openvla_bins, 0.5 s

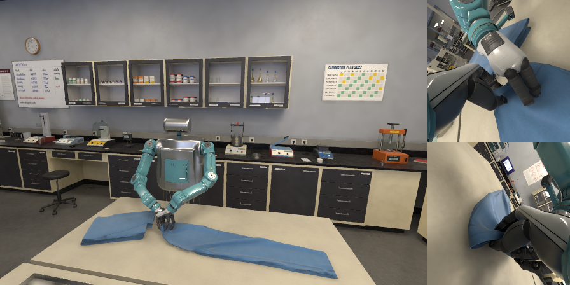R -279 536 1257, 22 96 -15, 94 -25 -22, 14, tips 15 30 125, 21 59 126, 4 60 126. L -307 516 1206, -4 100 6, 98 5 -18, 2, tips 13 -33 124, 22 -49 125, 9 -52 126. Base. Camera 778, 1 -98 -18

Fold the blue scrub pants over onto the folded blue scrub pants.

127 130 129 129 127 136 0 128 134 127 128 121 127 128 122 128 128 131 128 128 128 128 0 128 128 128 128 128 128 128 128 128 128 128 128
